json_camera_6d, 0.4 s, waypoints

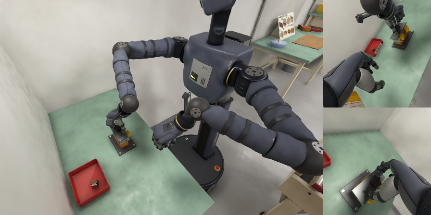R -220 101 805, 1 74 68, -84 -35 40, 55, tips 15 12 124, 24 82 125, 6 82 125, -10 40 66, -21 39 60. L 10 143 635, 1 74 67, 100 -5 3, 22, tips 15 -21 124, 16 -73 125, 7 -43 74, -10 -40 66, -22 -39 59. Base. Camera 737, -1 -74 -68
{"right": {"position": [-0.220, 0.101, 0.805], "rotation": [-0.537, 0.576, -0.616, -0.844, -0.354, 0.404], "gripper": 0.055, "thumb": [0.015, 0.012, 0.124], "index": [0.024, 0.082, 0.125], "middle": [0.006, 0.082, 0.125], "ring": [-0.010, 0.040, 0.066], "little": [-0.021, 0.039, 0.060]}, "left": {"position": [0.010, 0.143, 0.635], "rotation": [-0.055, -0.671, 0.740, 0.998, -0.047, 0.031], "gripper": 0.022, "thumb": [0.015, -0.021, 0.124], "index": [0.016, -0.073, 0.125], "middle": [0.007, -0.043, 0.074], "ring": [-0.010, -0.040, 0.066], "little": [-0.022, -0.039, 0.059]}, "base": [0.000, 0.000, 0.000]}

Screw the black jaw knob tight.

{"right": {"position": [-0.220, 0.101, 0.806], "rotation": [0.257, 0.653, -0.713, -0.966, 0.183, -0.181], "gripper": 0.055, "thumb": [0.015, 0.012, 0.124], "index": [0.024, 0.083, 0.125], "middle": [0.006, 0.082, 0.125], "ring": [-0.010, 0.040, 0.065], "little": [-0.021, 0.039, 0.060]}, "left": {"position": [0.010, 0.143, 0.636], "rotation": [-0.055, -0.670, 0.740, 0.998, -0.047, 0.031], "gripper": 0.022, "thumb": [0.015, -0.021, 0.124], "index": [0.016, -0.073, 0.125], "middle": [0.007, -0.044, 0.073], "ring": [-0.010, -0.041, 0.065], "little": [-0.021, -0.039, 0.058]}, "base": [0.000, 0.000, 0.000]}
